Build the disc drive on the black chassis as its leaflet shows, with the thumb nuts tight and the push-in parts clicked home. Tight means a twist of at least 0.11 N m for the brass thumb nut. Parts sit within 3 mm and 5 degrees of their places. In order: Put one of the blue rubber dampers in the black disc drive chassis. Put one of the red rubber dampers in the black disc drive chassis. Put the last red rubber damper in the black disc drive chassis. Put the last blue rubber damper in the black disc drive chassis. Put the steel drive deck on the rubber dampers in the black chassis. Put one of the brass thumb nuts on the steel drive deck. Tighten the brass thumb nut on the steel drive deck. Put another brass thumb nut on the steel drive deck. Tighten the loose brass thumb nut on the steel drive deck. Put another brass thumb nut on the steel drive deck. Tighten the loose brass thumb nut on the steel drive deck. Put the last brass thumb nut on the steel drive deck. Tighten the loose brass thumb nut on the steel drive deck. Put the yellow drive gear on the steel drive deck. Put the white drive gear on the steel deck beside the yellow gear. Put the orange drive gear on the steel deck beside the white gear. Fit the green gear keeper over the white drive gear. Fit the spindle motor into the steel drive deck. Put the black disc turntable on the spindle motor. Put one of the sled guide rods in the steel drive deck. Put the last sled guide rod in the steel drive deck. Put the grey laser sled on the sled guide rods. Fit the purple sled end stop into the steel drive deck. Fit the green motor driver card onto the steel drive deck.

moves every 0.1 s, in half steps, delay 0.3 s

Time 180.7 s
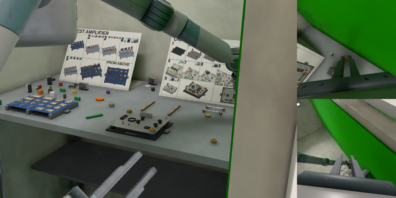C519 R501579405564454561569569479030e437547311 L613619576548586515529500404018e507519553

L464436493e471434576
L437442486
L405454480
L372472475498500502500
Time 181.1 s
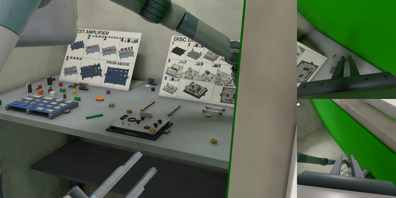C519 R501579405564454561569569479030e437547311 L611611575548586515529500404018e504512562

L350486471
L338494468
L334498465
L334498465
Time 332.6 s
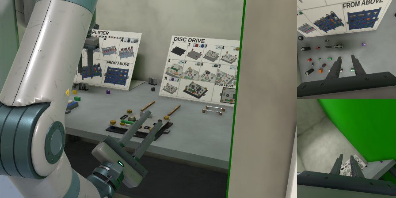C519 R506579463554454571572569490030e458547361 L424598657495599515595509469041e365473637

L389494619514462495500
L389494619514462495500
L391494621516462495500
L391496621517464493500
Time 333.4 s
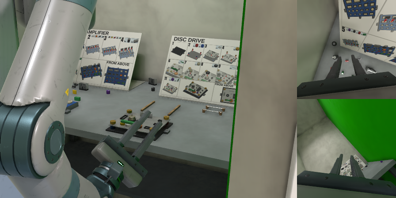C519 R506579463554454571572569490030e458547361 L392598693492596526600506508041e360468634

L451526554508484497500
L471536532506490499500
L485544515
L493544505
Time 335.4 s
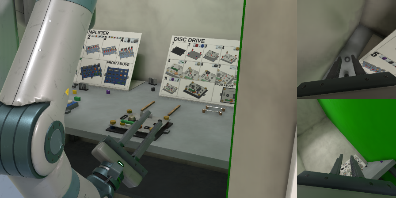C519 R506579463554454570572569490030e458547361 L373609713490594533596500528041e368480639

L502558498
L500546498
L500532498
hold
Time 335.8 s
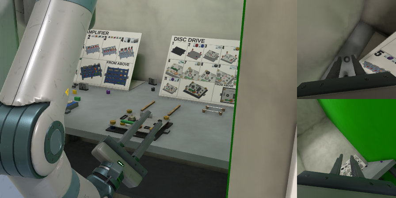C519 R506579463554454571572569490030e458547361 L373617713490594533596500528041e372486640

hold
hold
hold
L500498498500500500460
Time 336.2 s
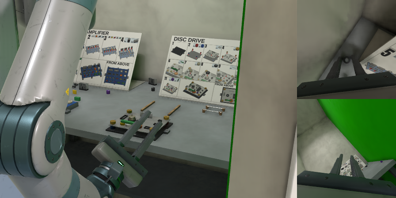C519 R506579463554454571572569490030e458547361 L373621713490594533596500528041e374489640

hold
hold
hold
hold
hold
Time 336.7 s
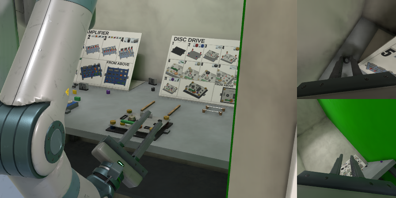C519 R506579463554454571572569490030e458547361 L373621713490594533596500528028e374490640

L502488498
L502476498
L502458496
L503442494
L507428485500498500500
L519422470500496500500
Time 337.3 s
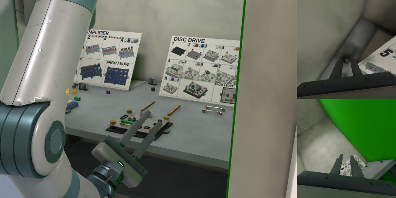C519 R506579464554454571572569490030e458547361 L374619713490594533596500528028e373487640

L539424445500492498500
L557432423498488498500e448436475
L575448398498486498500
L587464383498484500500
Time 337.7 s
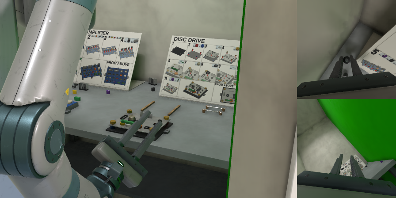C519 R506579464554454570572569490030e458547361 L376608710489594533595500530028e367477638

L594482374498482500500
L596492370498482500500
L598496368498482498500
L596498368498482498500
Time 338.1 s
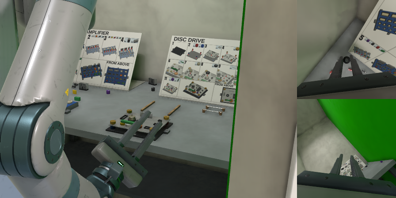C519 R506579463554454570572569490030e458547361 L388601693487594531593500538028e361470635

L598498368498482498500
L596500366498480500500
L596500366498480500500
L596500368498480500500
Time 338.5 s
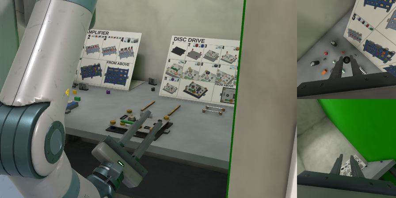C519 R506579463554454570572569490030e458547361 L403601673485594529588499547028e362472636

L596500368498482500500
L596500368498482500500
L596498368498482500500
L596498366500482500500e598576529
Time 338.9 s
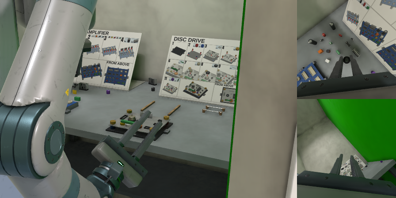C519 R506579464554454571572569490030e458547361 L418601652482595527583499556028e369479639

L596498366500482502500e612584526
L598498368500482502500e622586523
L596498368500482502500e631592514
L596498368500482500500e638594504
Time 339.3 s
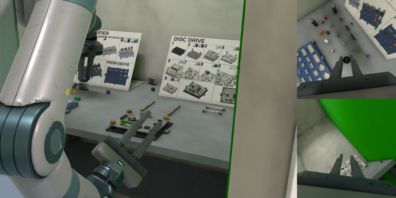C519 R506579463554454571572569490030e458547361 L431602634481595525578499563028e378487642

L594498368500482500500e645592495
L594500368500482500500
L594500368500482502500
L596500368500482502500
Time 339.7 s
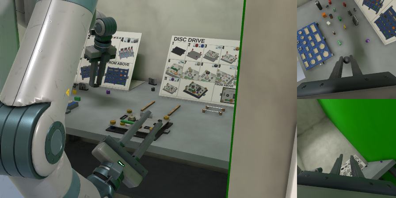C519 R506579464554454570572569490030e458547361 L447601614478595523571500570027e398501645

L596498368500480502500
L596498366500482500500e658576438
L594498366500482500500e672544437
L594498368500482500500e679520432
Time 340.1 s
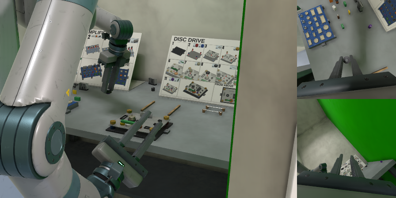C519 R506579463554454570572569490030e458547361 L462602594475594521564500577028e422516642

L592500372500482500500e677500427
L587502377500482502500e660498422
L574510394500486502500e625506425
L560516415500488500500
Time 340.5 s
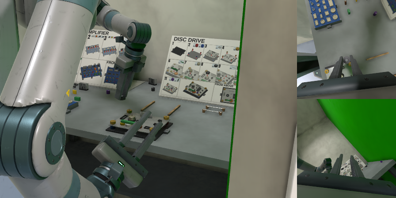C519 R506579463554454570572569490030e458547361 L479602570472594518555500584028e455526630

L539522443500492500500
L521526466
L509524485
L501520494
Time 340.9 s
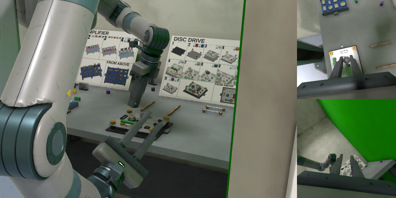C519 R506579463554454570572569490030e458547361 L490604556469594517548500588028e472527619

hold
hold
hold
hold
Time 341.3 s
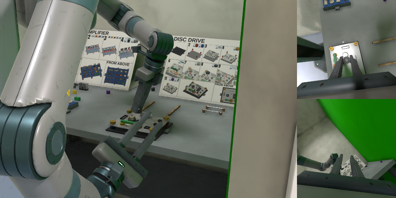C519 R506579463554454570572569490030e458547361 L491607554469594516548500588028e473529616

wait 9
L496500502
hold
hold
L496498502
L492498503
L488498505
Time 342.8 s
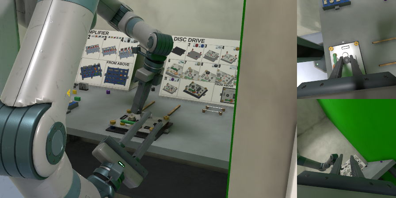C519 R506579463554454570572569490030e458547361 L491608554470594516548500588028e473530617

L484498505
L482500504
L482500504
L482500504
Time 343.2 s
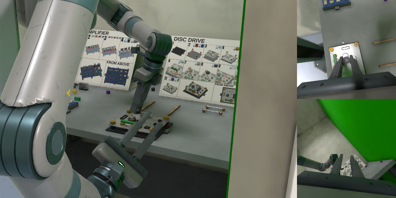C519 R506579463554454570572569490030e458547361 L490608554470594516548500588028e472529617

L484498505
L484500503
L486500503
L490504501
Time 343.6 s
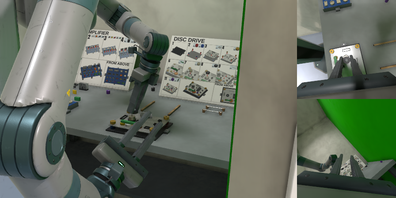C519 R506579463554454570572569490030e458547361 L487608555470594516548500588028e470530618

L494506501
L496510502
L498514502500500498500
L498516500
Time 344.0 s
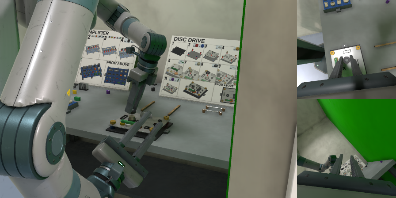C519 R506579463554454570572569490030e458547361 L486608555470594516548500588028e469530619

L498516500
L496516500
L496516502
L496512502
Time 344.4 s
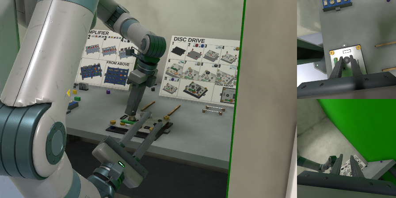C519 R506579463554454570572569490030e458547361 L486610555470594516548500588027e469531619

hold
hold
hold
L496504502
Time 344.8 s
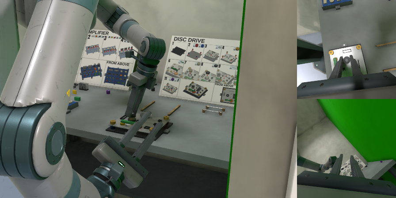C519 R506579463554454570572569490030e458547361 L486612555471594517547499588027e468532618

L496500502500500500514
L496500502500500500508
hold
L498496500
hold
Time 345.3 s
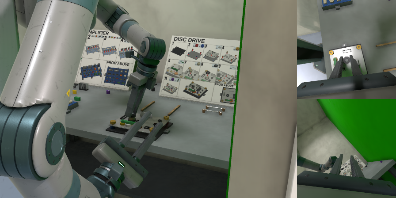C519 R506579463554454570572569490030e458547361 L486612555470594517548500588041e468532618

L500490500
L500482500
L500470500
L500460502
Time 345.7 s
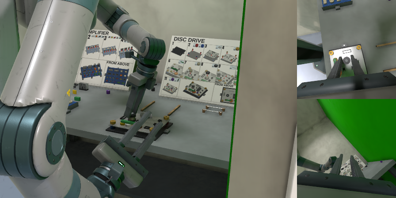C519 R506579463554454570572569490030e458547361 L486612555470594516548500588035e468532618

L508452505
L521450512498498498483
L546456524498498496500
L571466538497498494500
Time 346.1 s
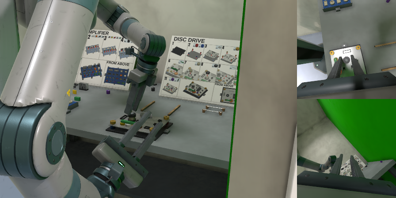C519 R506579463554454570572569490030e458547361 L486607555470594517548500588035e469529619

L598480551495498490500e512454521
L619488563495498488500
L630496568493498485500
L638498571493498485500
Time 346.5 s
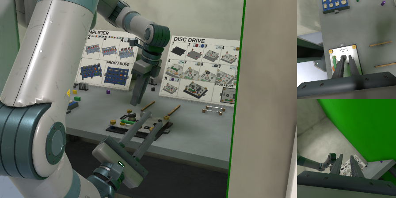C519 R506579463554454570572569490030e458547361 L492601558472595515547500588018e470525621

L638500573493498483500
L640500573493498483500
L640500573493498483500
L642498573493498483500e531480487
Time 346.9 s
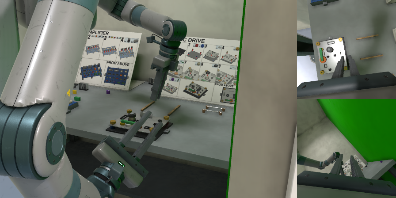C519 R506579463554454570572569490030e458547361 L514600570478597511546500589018e473518624

L642500573493498483500e538480481
L642500573493498483500e542480476
L640500571493498483500
L636500570493498483500
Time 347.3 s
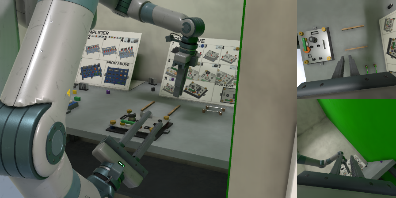C519 R506579463554454570572569490030e458547361 L533601580485599508545500590018e476516623

L625504563493498483500
L609510556495498486500
L581520541497498488500
L556530529
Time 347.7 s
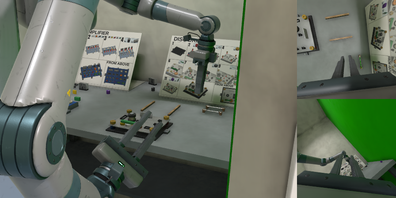C519 R506579463554454570572569490030e458547361 L556601591492600503543501590018e484513618

L531536517
L513538507500500496500
L504532502
L498524500
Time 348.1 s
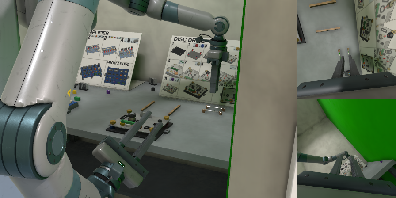C519 R506579463554454570572569490030e458547361 L572604599498600500542501591018e492515609

L498514500
hold
hold
hold
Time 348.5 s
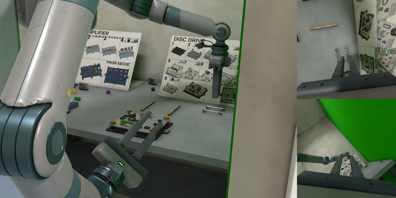C519 R506579463554454570572569490030e458547361 L573609600499600500542500591018e492517608

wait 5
L498502500
L498508502
L498522502500498500500
L498538502500496498500
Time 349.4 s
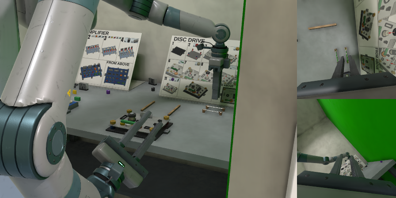C519 R506579463554454570572569490030e458547361 L573610600499600500542500591018e492517607

L498550500
L498554500
L500542500
L498530502
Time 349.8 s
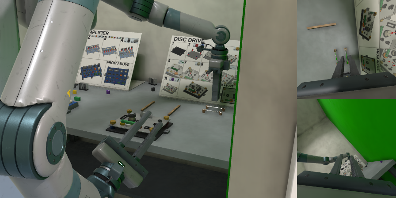C519 R506579463554454570572569490030e458547361 L573614600500600500541500591018e492520605

L498514500
hold
hold
L498498500500500500482
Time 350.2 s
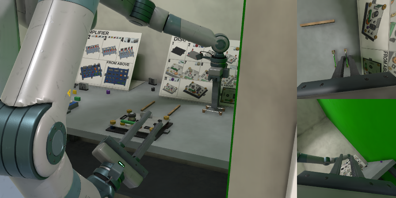C519 R506579463554454570572569490030e458547360 L573620600500600500541500591018e493523602

hold
hold
hold
hold
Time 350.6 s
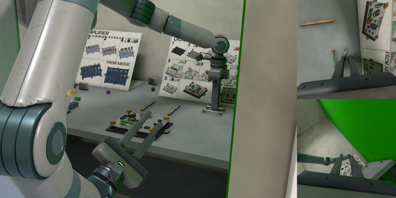C519 R506579463554454570572569490030e458547361 L573621600500600500541500591004e493523601

hold
L498490500
L498480500e501486510
L496464500e498478520
L494450499
L485442491
